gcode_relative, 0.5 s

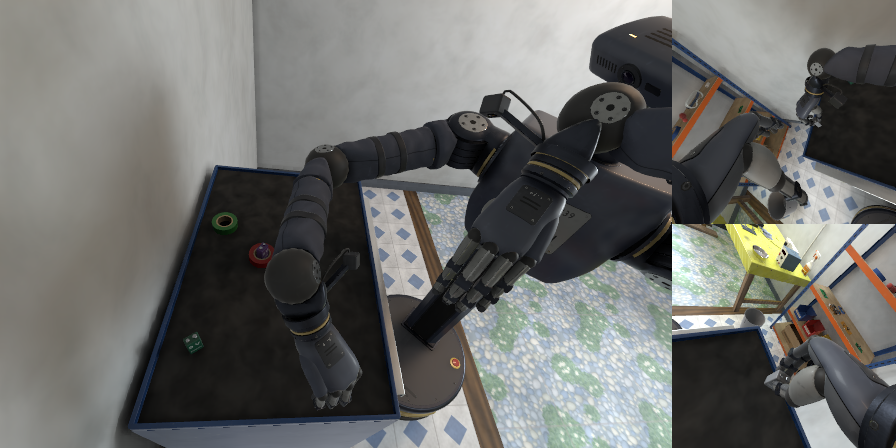R 599 -124 88, 0 0 -100, 11 99 0, 12, tips 15 34 124, 21 60 126, 3 60 126, -13 53 122, -27 55 109. L 436 -72 319, 0 0 -100, -100 0 0, 96, tips 15 12 123, 21 -106 124, 4 -106 125, -13 -107 122, -28 -104 102. Camera 766 -86 632, -58 -35 -73, -66 74 17

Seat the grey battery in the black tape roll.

T1 G91 G1 X-23.7 Y-36.1 Z8.7 A0.6 B1.7 C-3.6 S0.0
